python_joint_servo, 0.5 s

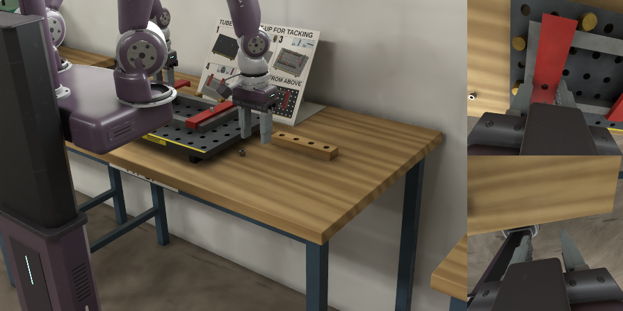R joints 41 5 39 124 0 13 -41, 241 -348 1032, -1 1 -100, 0 -100 -1, 48. L joints 1 33 35 84 0 28 -1, 469 195 978, 0 0 -100, -1 -100 0, 40. Torso joints 840. Base. Camera -758 -1143 1603, 68 59 -44, 63 -77 -5
right.servo_j([0.722, 0.084, 0.677, 2.160, 0.004, 0.232, -0.722])
right.gripper.move(0.048)
left.servo_j([0.017, 0.582, 0.605, 1.459, -0.004, 0.491, -0.021])
left.gripper.move(0.040)
torso.move(0.840)
base.move(0.000, 0.000, 0.000)

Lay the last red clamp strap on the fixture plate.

right.servo_j([0.723, 0.084, 0.678, 2.161, 0.007, 0.230, -0.725])
left.servo_j([0.014, 0.588, 0.607, 1.456, -0.007, 0.487, -0.015])
left.gripper.move(0.029)
